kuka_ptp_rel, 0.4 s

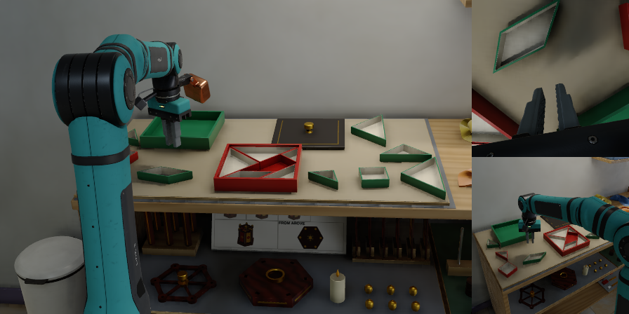R joints -21 5 102 0 73 33, 657 229 888, 0 -1 -100, 20 98 -1, 16. Camera -607 -612 1556, 80 42 -43, 43 -90 -6

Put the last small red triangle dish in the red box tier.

PTP_REL {A1 -6.61, A2 2.34, A3 -2.82, A4 -0.01, A5 0.04, A6 2.49}
GRIP(17.0)
